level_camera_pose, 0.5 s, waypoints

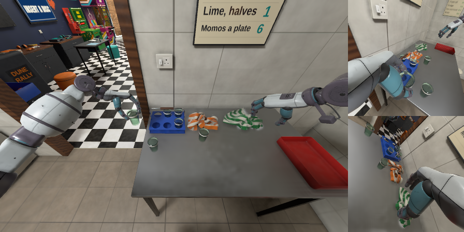R 443 385 405, 21 96 21, -72 0 70, 80, tips 21 8 153, 30 108 155, 6 108 155. L -231 433 483, 46 78 -42, -68 1 -73, 49, tips 22 -22 153, 30 -92 155, 5 -92 154. Base. Head 0 43. Camera 1501, 0 68 73, 100 0 0
R611596351521596521428500570080t500500500i500500500m500500500 L442608371546578458432501427049t500500500i500500500m500500500 B500500500 E500500

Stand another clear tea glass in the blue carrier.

L438610401544579458431500427035t502481497i500512498m500507498
